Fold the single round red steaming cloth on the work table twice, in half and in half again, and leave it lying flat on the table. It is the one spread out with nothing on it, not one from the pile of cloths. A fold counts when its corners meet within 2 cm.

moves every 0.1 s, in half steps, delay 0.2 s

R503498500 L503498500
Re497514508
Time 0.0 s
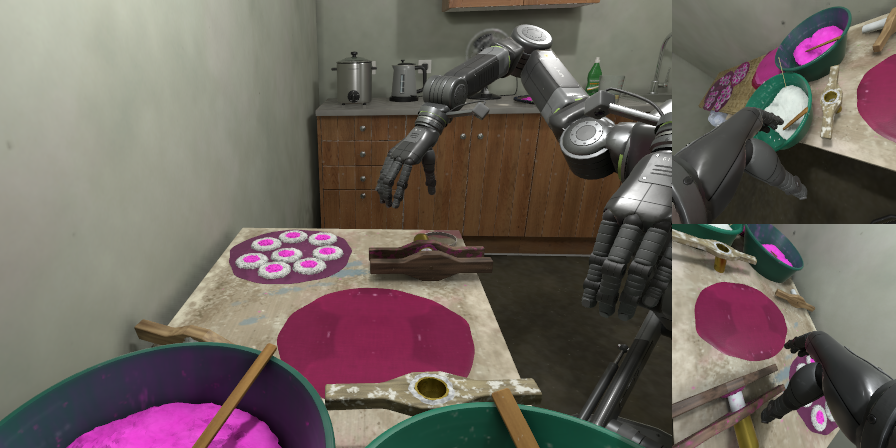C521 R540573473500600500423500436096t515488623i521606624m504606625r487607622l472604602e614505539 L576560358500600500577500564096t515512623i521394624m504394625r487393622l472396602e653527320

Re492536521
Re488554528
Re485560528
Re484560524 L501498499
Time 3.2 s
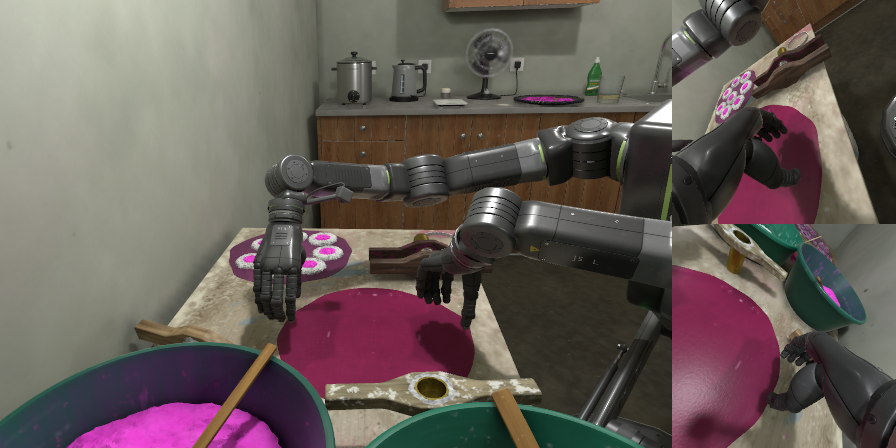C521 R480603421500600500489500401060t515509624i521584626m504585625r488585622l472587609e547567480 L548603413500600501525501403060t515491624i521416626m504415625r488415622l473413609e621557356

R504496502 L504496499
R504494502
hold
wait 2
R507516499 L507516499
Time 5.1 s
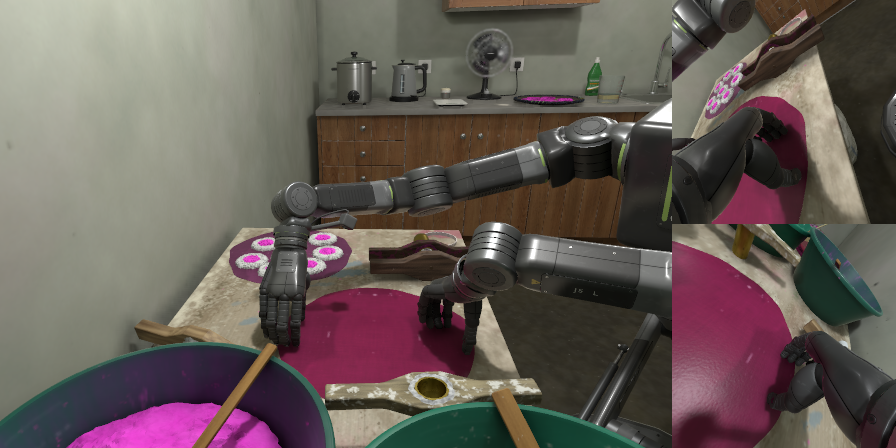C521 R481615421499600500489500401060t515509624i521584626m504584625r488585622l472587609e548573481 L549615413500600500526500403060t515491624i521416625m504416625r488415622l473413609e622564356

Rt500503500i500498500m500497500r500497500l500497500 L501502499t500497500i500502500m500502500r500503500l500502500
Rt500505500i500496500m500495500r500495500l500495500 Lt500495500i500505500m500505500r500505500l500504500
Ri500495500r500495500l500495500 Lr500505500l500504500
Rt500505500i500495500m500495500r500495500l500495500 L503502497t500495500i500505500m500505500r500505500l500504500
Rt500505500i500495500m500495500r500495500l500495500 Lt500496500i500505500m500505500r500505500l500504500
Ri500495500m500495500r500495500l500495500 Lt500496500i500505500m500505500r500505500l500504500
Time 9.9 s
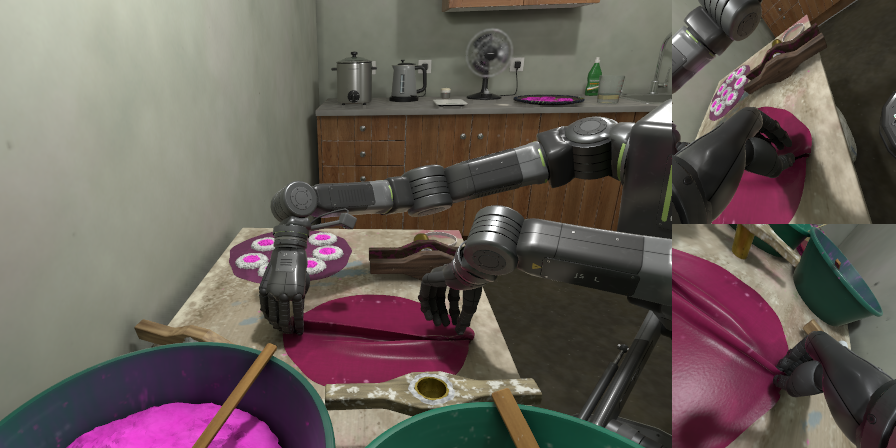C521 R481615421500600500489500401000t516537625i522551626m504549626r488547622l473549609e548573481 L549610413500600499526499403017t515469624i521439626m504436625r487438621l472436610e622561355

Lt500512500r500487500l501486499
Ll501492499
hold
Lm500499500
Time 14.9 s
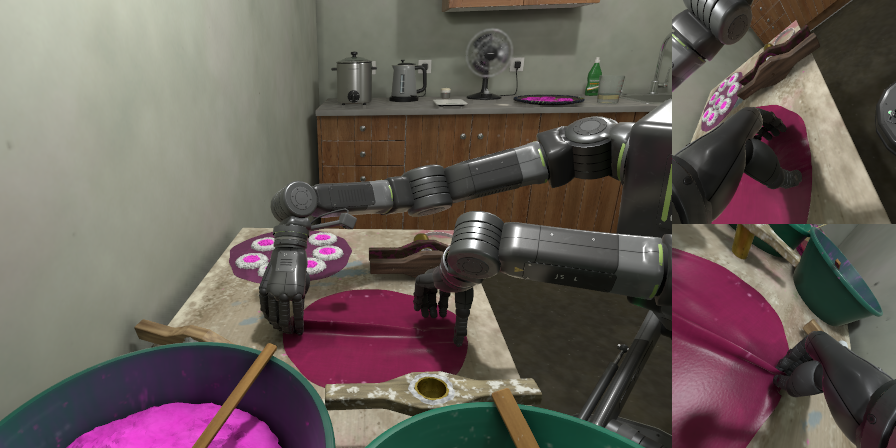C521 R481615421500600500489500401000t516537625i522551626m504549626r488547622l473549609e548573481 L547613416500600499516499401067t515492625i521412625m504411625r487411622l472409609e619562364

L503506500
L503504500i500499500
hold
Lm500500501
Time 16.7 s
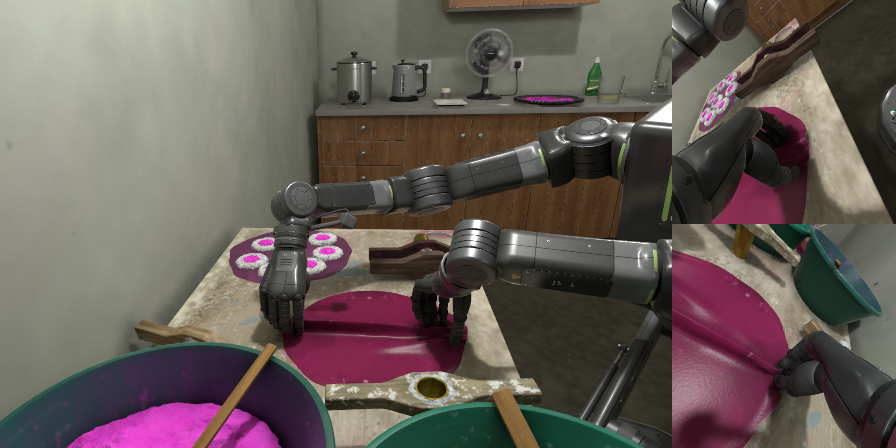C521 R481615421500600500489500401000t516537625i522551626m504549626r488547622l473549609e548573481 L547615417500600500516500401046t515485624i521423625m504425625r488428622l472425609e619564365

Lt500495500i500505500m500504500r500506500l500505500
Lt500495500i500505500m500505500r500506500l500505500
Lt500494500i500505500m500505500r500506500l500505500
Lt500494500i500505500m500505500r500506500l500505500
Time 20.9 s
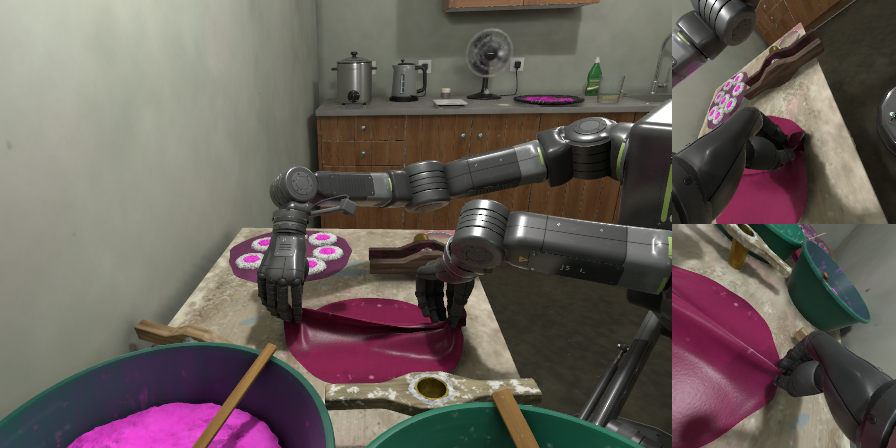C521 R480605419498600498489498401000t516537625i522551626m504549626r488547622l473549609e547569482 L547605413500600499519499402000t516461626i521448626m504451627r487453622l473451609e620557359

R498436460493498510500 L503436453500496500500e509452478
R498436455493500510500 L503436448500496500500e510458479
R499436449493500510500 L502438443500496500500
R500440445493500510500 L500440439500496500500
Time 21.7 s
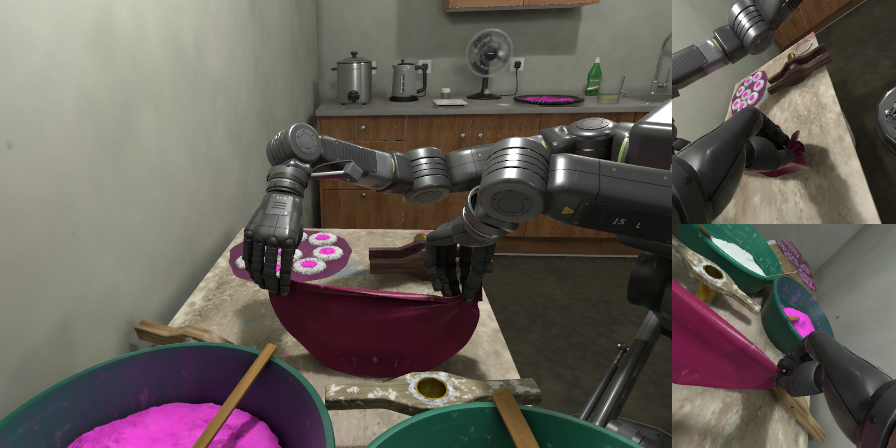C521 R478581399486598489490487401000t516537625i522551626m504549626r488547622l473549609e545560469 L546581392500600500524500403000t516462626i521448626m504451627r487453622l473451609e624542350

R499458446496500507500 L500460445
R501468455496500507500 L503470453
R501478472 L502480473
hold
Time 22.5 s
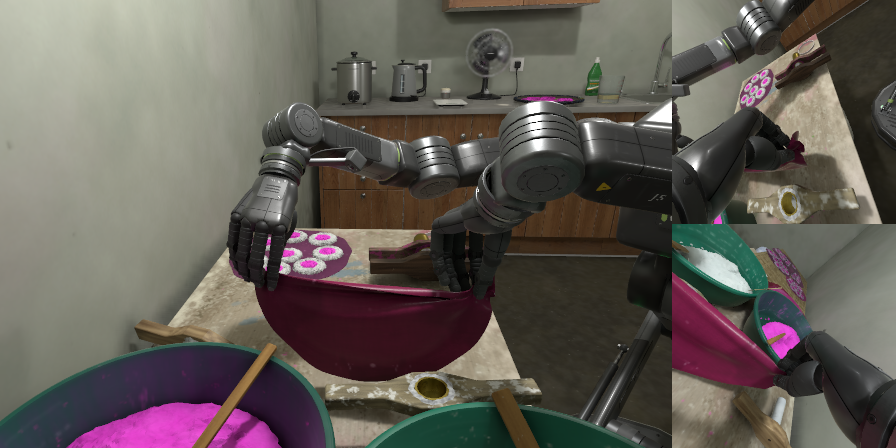C521 R477573387481597485491483402000t516537625i522551626m504549626r488547622l473549609e545554459 L545573379500600500525500403000t516462626i521448626m504451627r487453622l473451609e624537352

hold
hold
hold
hold
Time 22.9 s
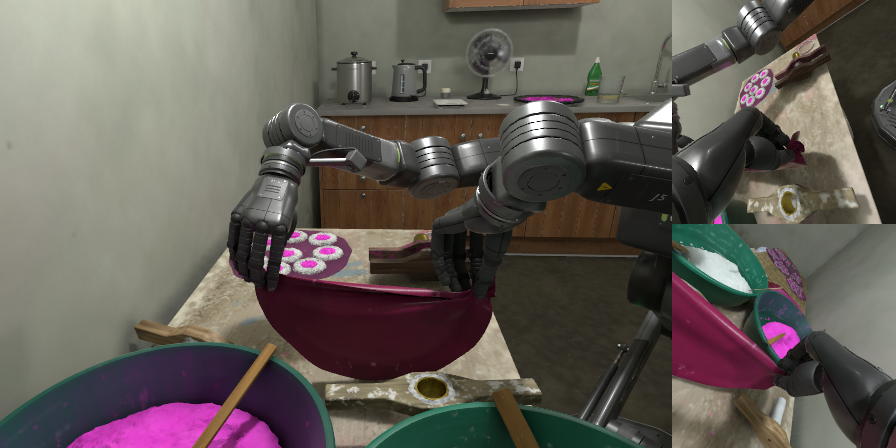C521 R477573387481597485491483402000t516537625i522551626m504549626r488547622l473549609e545554459 L545573379500600500525500403000t516462626i521448626m504451627r487453622l473451609e624537352

hold
hold
hold
hold
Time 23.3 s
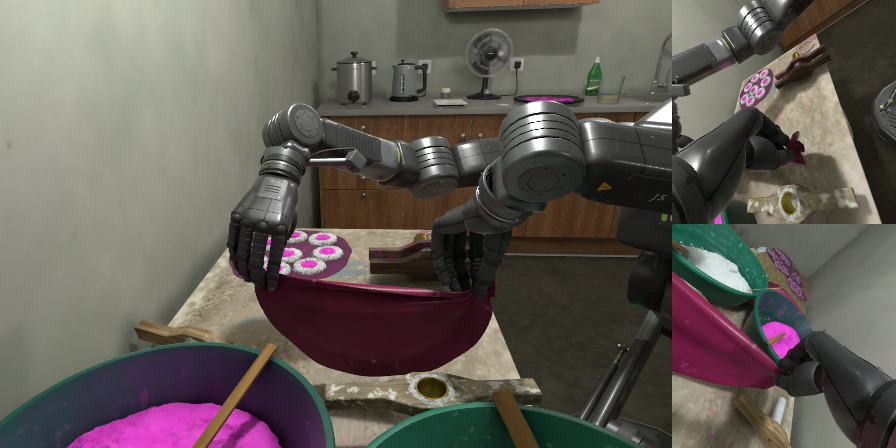C521 R477573387481597485491483402000t516537625i522551626m504549626r488547622l473549609e545554459 L545573379500600500525500403000t516462626i521448626m504451627r487453622l473451609e624537352

hold
hold
hold
hold
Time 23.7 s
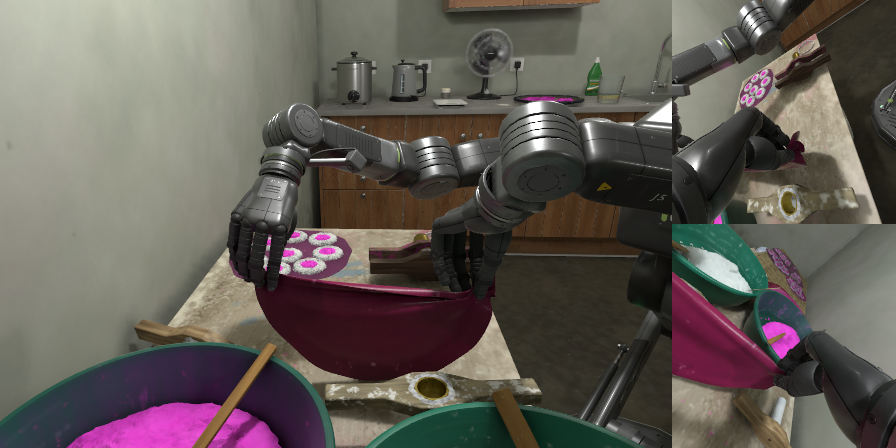C521 R477573387481597485491483402000t516537625i522551626m504549626r488547622l473549609e545554459 L545573379500600500525500403000t516462626i521448626m504451627r487453622l473451609e624537352

hold
hold
hold
hold
hold
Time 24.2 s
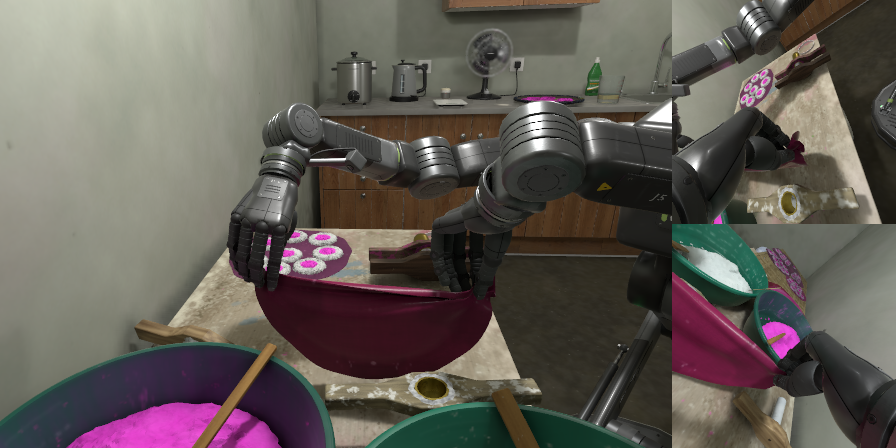C521 R477573387481597485491483402000t516537625i522551626m504549626r488547622l473549609e545554459 L545573379500600500525500403000t516462626i521448626m504451627r487453622l473451609e624537352

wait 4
R505504520 L507506519
R506512538501500499500 L507512537
R507516551 L509516550
R507514554502500496500e497516547 L508516553503498500500
R507514557502500496500e499512548 L511516555e499510499
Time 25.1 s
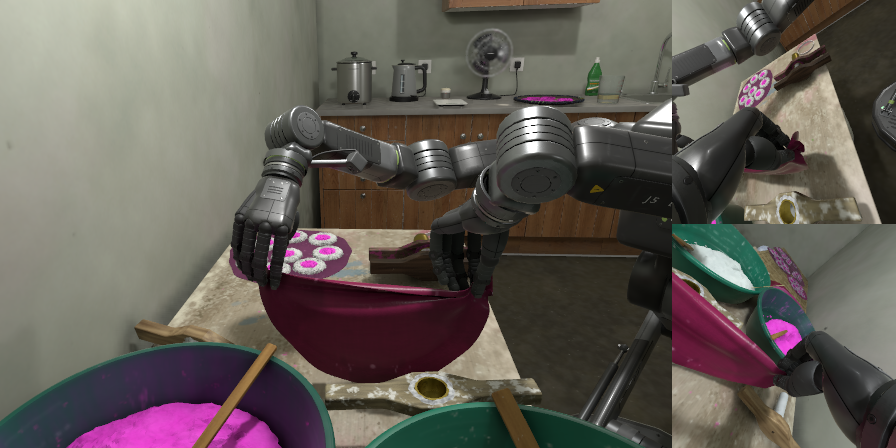C521 R477575391481597486491484402000t516537625i522551626m504549626r488547622l473549609e545556463 L545574384500600499525500403000t516462626i521448626m504451627r487453622l473451609e624538351

R507516560504500496500 L511516558504500502500e499510501
R508516561504500496500 L511516561506500503500e497512503
R508522564504500493500 L510526563507500502500e497520506
R507532560504500493500 L510534560508500503500
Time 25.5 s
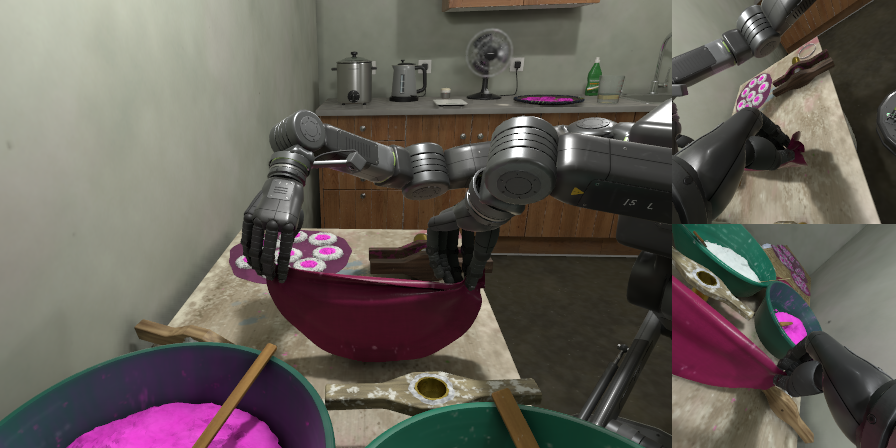C521 R479579405484598488491486401000t516537625i522551626m504549626r488547622l473549609e545560476 L547579397499600502526502403000t516462626i521448626m504451627r487453622l473451609e624540350

R507540557506500492500 L510542557510500505500
R506552552507500490500 L510552551510500505500
R507558548507500490500 L509560547510500505500
R506564547507500493500 L509566544510500502500
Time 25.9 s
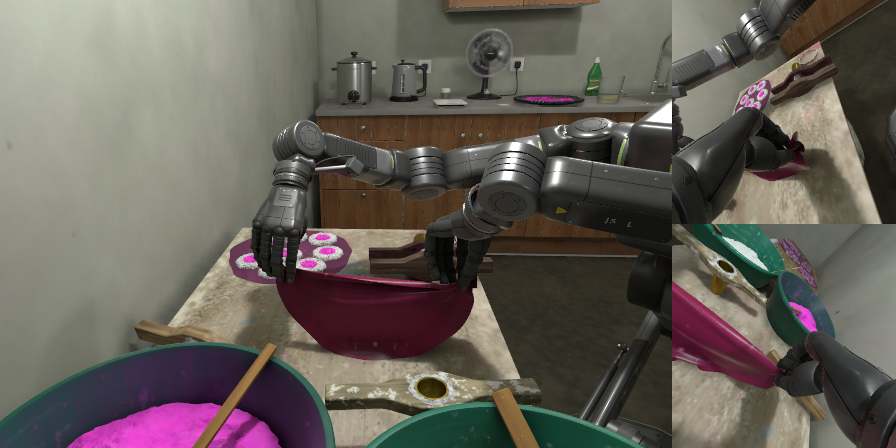C521 R480587416490599492490491401000t516537625i522551626m504549626r488547622l473549609e546564483 L548587409497600508525508404000t516462626i521448626m504451627r487453622l473451609e623547350

R504564543507500493500 L507566543508500503500e498546510
R506562541506500494500 L509566541508500503500e497544511
R506558538504500493500 L507560540508500503500
R505550540506500494500 L507552540508500503500
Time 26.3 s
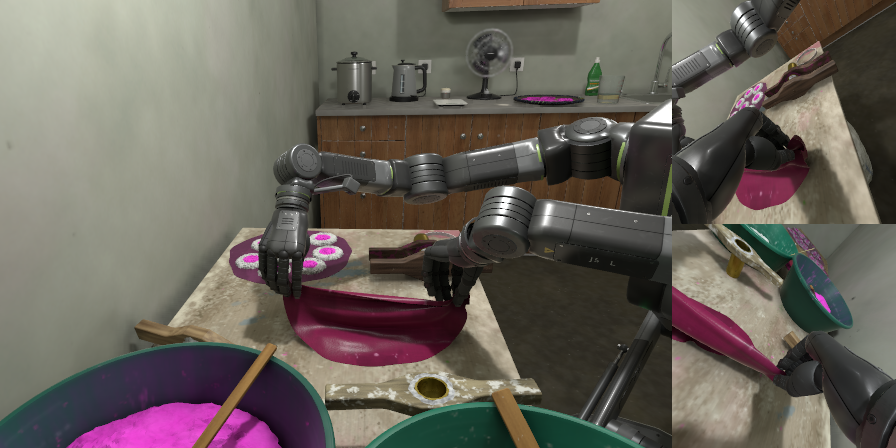C521 R481601425495600496489496401000t516537625i522551626m504549626r488547622l473549609e548569488 L549601418495599514525515404000t516461626i521448626m504451627r487453622l473451609e623556351

R505542540504500496500 L506542538506500503500
R506532536504500496500 L508534534503500503500
R505520528 L508522529503500503500
R505508517 L505510517
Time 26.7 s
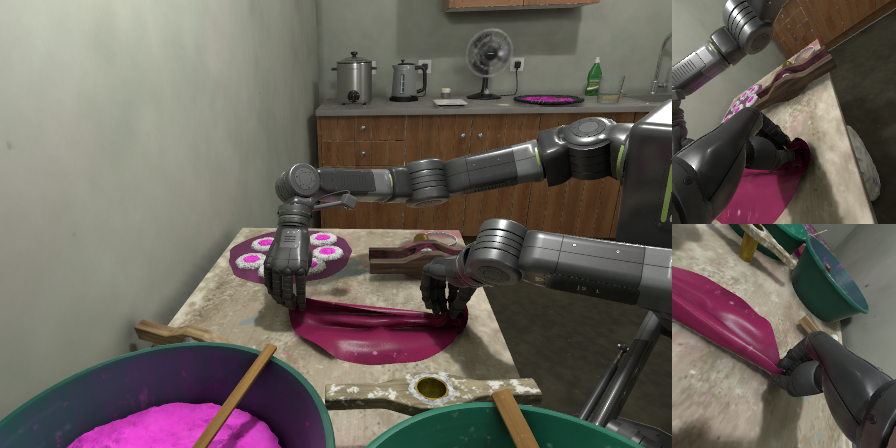C521 R481610433498600499489499401000t516537625i522551626m504549626r488547622l473549609e550571491 L550610425494598518525519405000t516461626i521448626m504451627r487453622l473451609e623562353

R504502507
R503498500 L503498500
hold
hold
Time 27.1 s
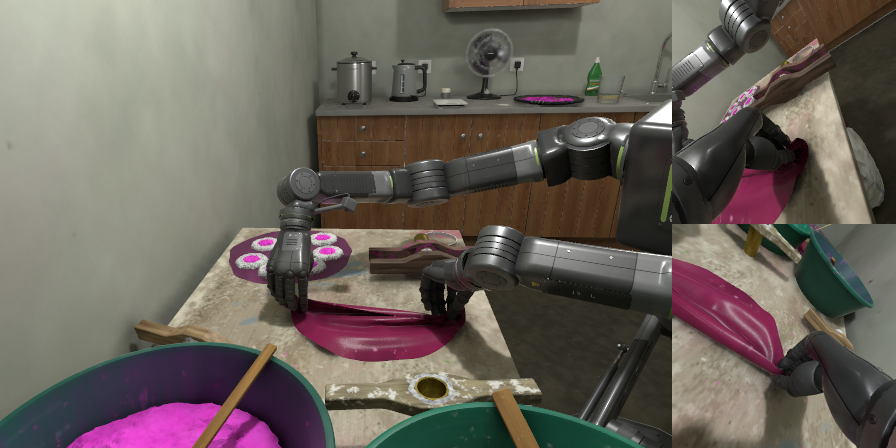C521 R482613436499600500489500401000t516537625i522551626m504548626r488547622l473549609e551572493 L550613428493598519524520405000t516462626i521448626m504451627r487453622l473451609e623565355

hold
hold
L504498502
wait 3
R502478490499500501500 L503478489499498499500
R502458479497500503500 L502458479
R501440466494500506500 L499440467496500498500e500458489
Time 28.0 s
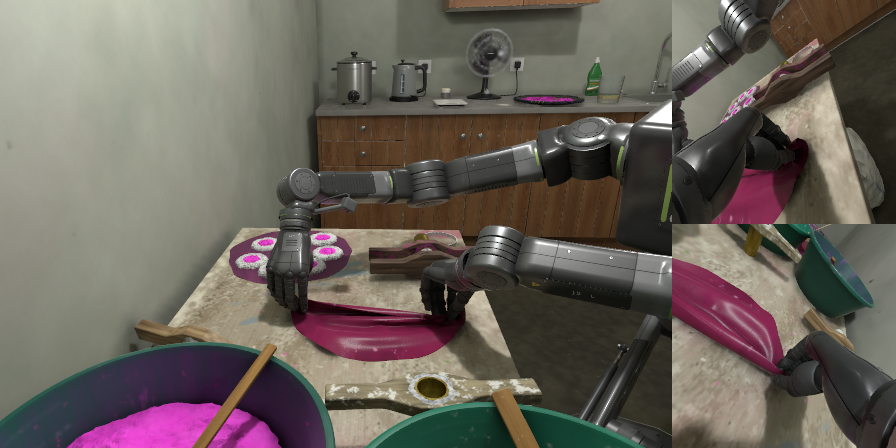C521 R482613436499600500489500401000t516537625i522551626m504548626r488547622l473549609e551572493 L550613428493598519524520405000t516462626i521448626m504451627r487453622l473451609e623565355

R501436463494500508500 L500440462493500498500e499454490
R500432456494500508500 L498434455492500497500e502450490
R499432449494500508500 L499432449490500495500
R499430441493500510500 L497428442490500495500
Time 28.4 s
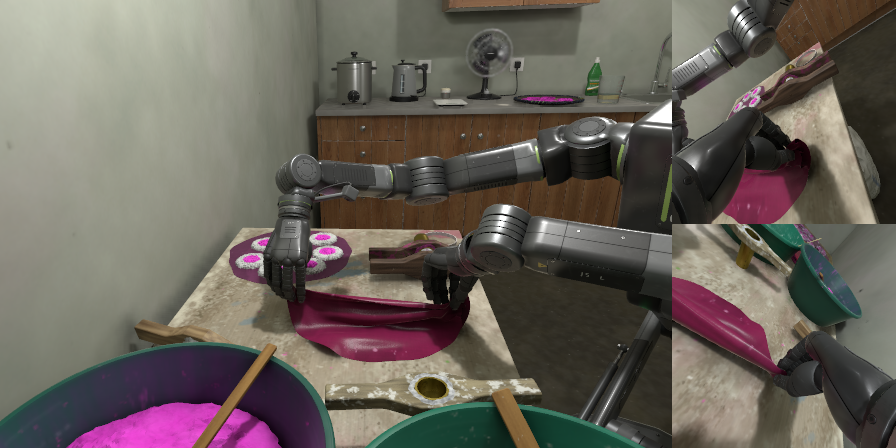C521 R481601429495600496489496401000t516537625i522551626m504548626r488547622l473549609e549569490 L550601421494599515525516405000t516461626i521448626m504451627r487453622l473451609e623555351

R499432435493500510500 L497432436490500495500
R498436428493500510500 L496436429490500495500
R496440424493500510500e487470446 L496440424489500497500
R497448421493500510500 L495448419489500497500
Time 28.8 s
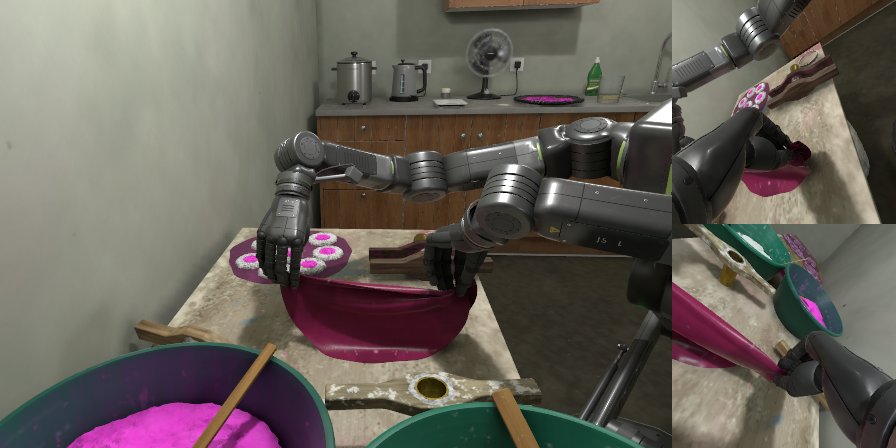C521 R480589418490599492490491401000t516537625i522551626m504548626r488547622l473549609e547566485 L549589411497600509526510404000t516462626i521448626m504451627r487453622l473451609e623548350

R498456419491500508500 L497456418490500495500
R498468419493500507500 L497468421
R496476424 L496478424496500498500
R496484432498500504500 L498486433
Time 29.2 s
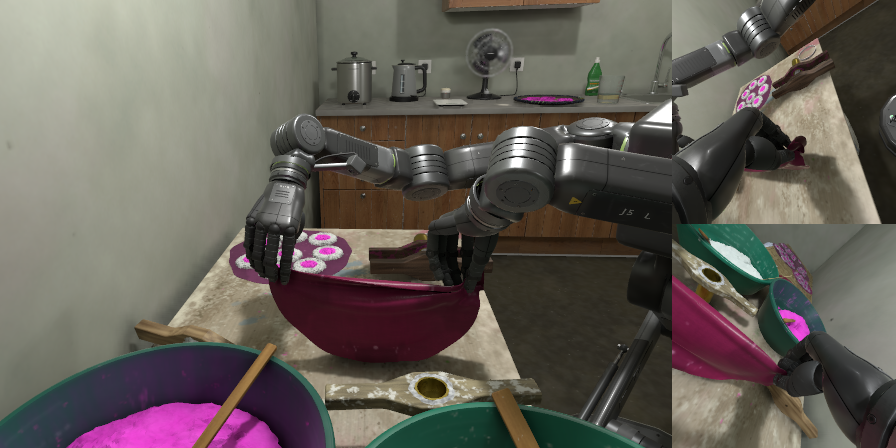C521 R478578399484598486491485402000t516537625i522551626m504548626r488547622l473549609e545559470 L546578392500600502526502403000t516462626i521448626m504451627r487453622l473451609e624541349

R499488443498500504500 L499490443496500498500
R501492466 L502494468
hold
L506496500
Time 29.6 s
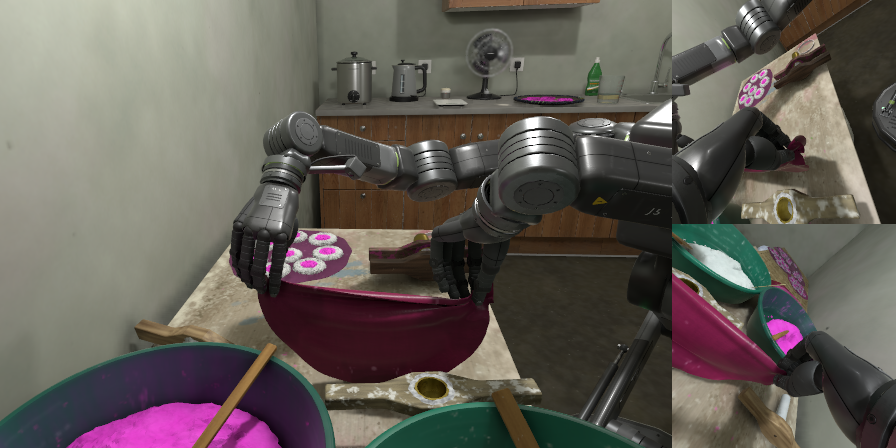C521 R477576386482597485491483402000t516537625i522551626m504549626r488547622l473549609e545555459 L545576379501600500526500403000t516462626i521448626m504451627r487453622l473451609e623539351

hold
hold
L504498499
hold
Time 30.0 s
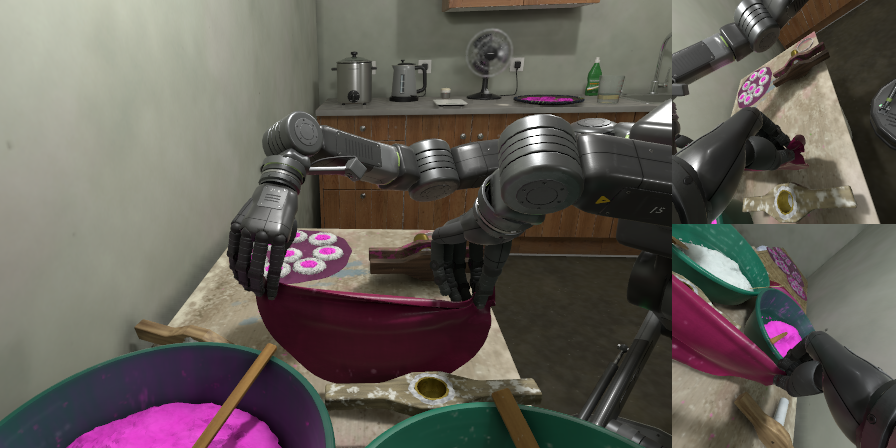C521 R476576386481597485491483402000t516537625i522551626m504548626r488547622l473549609e545555459 L545576378501600499525499403000t516461626i521448626m504451627r487453622l473451609e623539351

hold
hold
hold
hold
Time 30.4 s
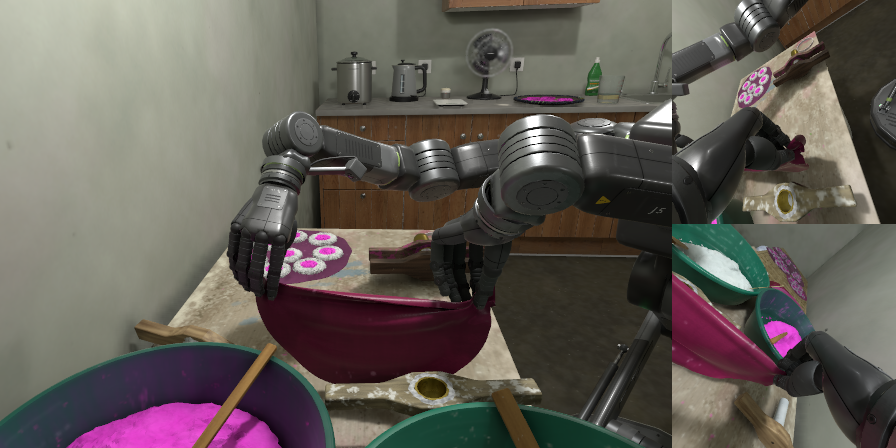C521 R476576386481597485491483402000t516537625i522551626m504549626r488547622l473549609e545555459 L545576378501600499525499403000t516461626i521448626m504451627r487453622l473451609e623539351

hold
hold
hold
hold
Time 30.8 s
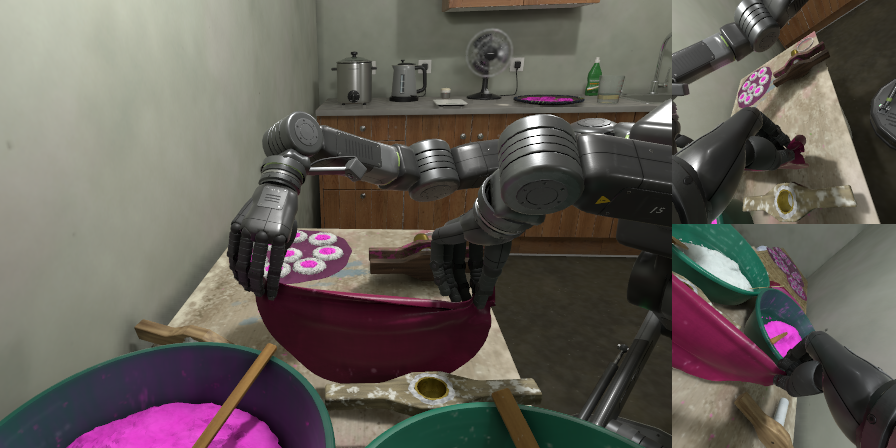C521 R476576386481597485491483402000t516537625i522551626m504549626r488547622l473549609e545555459 L545576378501600499525499403000t516461626i521448626m504451627r487453622l473451609e623539351

hold
hold
hold
hold
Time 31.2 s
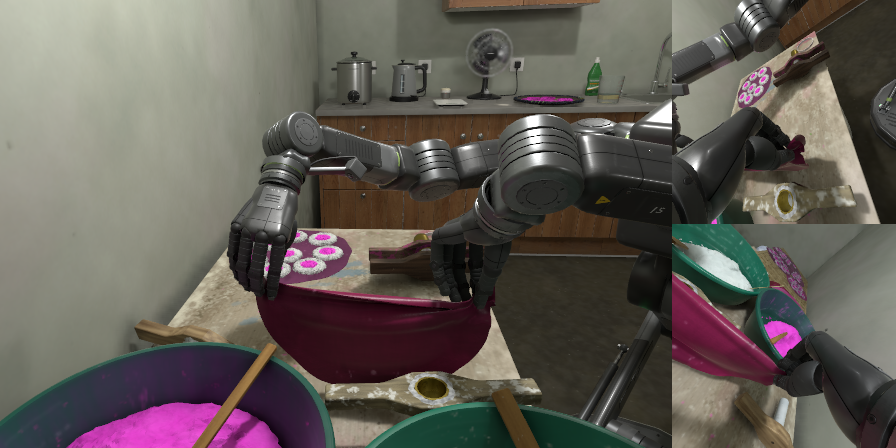C521 R476576386481597485491483402000t516537625i522551626m504549626r488547622l473549609e545555459 L545576378501600499525499403000t516461626i521448626m504451627r487453622l473451609e623539351

hold
hold
R504508502 L504508502
R504518504 L506520506e504506496
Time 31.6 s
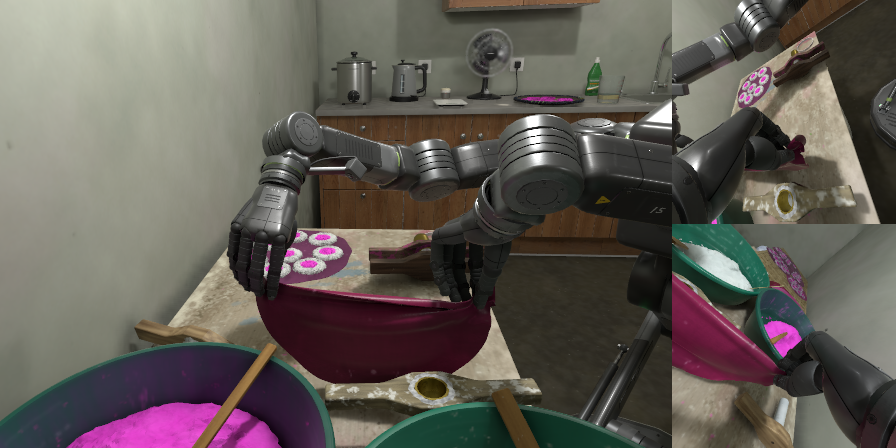C521 R476576386481597485491483402000t516537625i522551626m504549626r488547622l473549609e545555459 L545576378501600499525499403000t516461626i521448626m504451627r487453622l473451609e623539351

R504526513 L505526511
R505522520 L507522519
R506516536 L508518534501500501500
R506510547501500499500 L510512546
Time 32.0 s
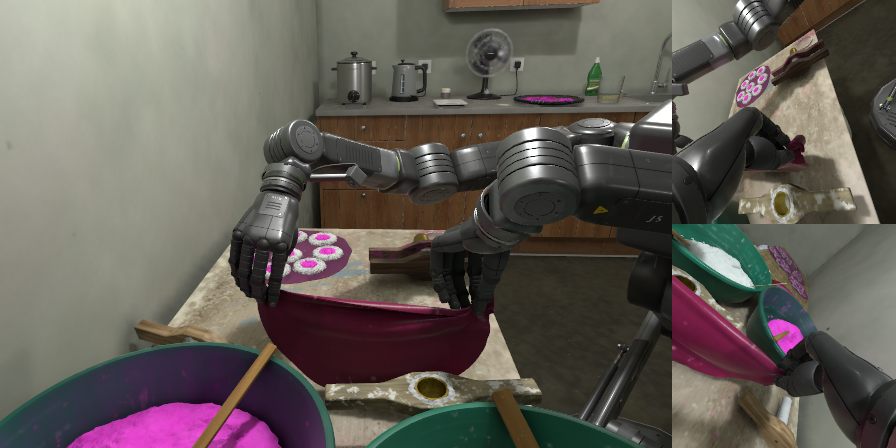C521 R477579387481597485491483402000t516537625i522551626m504549626r488547622l473549609e545558461 L545579379501600499526499403000t516461626i521448626m504451627r487453622l473451609e624540350

R507508557503500497500 L510508554501500501500
R507506560503500497500 L510506560503500500500
R508508561503500494500 L510510563504500502500
R508510564504500493500 L510512563506500503500
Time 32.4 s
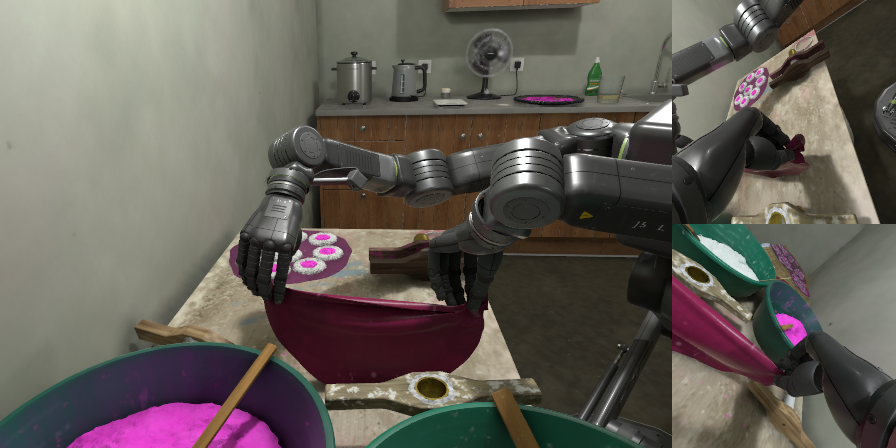C521 R478583397482597486491484402000t516537625i522551626m504549626r488547622l473549609e545563472 L546583389500600500525500403000t516461626i521448626m504451627r487453622l473451609e624542349

R507516562507500493500 L510516560508500503500
R507520560507500493500 L510520560508498503500
R507528560506500492500e505502534 L510528560510498505500e497522503
R508534561507500490500 L511536558510500505500e498526504
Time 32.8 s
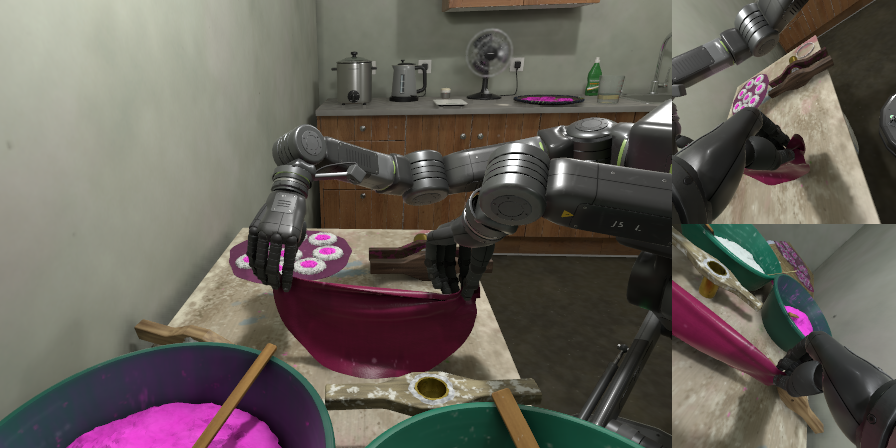C521 R479585408486598489490487401000t516537625i522551626m504549626r488547622l473549609e546564478 L547585400499600504525504403000t516461626i521448626m504451627r487453622l473451609e624545349

R507540560507500490500 L511542555513500505500e497536506
R506548555507500490500 L511550555513500505500e493544510
R504552551509500492500 L507554551510500505500
R506556547507498493500 L507558548508500503500
